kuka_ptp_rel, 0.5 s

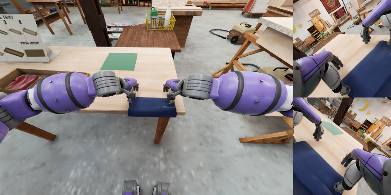R joints 102 50 -91 124 34 -65 72, 500 -94 875, 8 6 -100, 97 24 9, 63, tips 15 8 124, 21 87 125, 4 85 125, -13 87 122. L joints 88 48 -75 124 32 -71 64, 500 86 876, 8 -6 -100, -97 24 -9, 64, tips 15 -7 124, 21 -87 125, 4 -85 125, -12 -86 122. Torso joints 399. Base. Camera 171 3 1272, 62 3 -78, 4 -100 0

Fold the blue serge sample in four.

R: PTP_REL {A1 -1.82, A2 -0.66, A3 0.00, A4 -1.64, A5 -4.22, A6 1.57, A7 0.72}
R: GRIP(42.8)
R: SET_thumb({thumb_x 0.5, thumb_y 6.0, thumb_z -0.2})
R: SET_index({index_x -0.1, index_y -8.6, index_z -0.3})
R: SET_middle({middle_x 0.1, middle_y -5.0, middle_z 0.0})
R: SET_ring({ring_x 0.0, ring_y -8.4, ring_z 0.0})
L: PTP_REL {A1 -1.62, A2 -2.77, A3 -0.48, A4 -2.00, A5 -4.98, A6 1.08, A7 1.22}
L: GRIP(38.2)
L: SET_thumb({thumb_x -0.1, thumb_y -5.5, thumb_z -0.1})
L: SET_index({index_x -0.1, index_y 8.4, index_z -0.2})
L: SET_middle({middle_x 0.0, middle_y 6.1, middle_z 0.1})
L: SET_ring({ring_x 0.0, ring_y 6.1, ring_z 0.1})
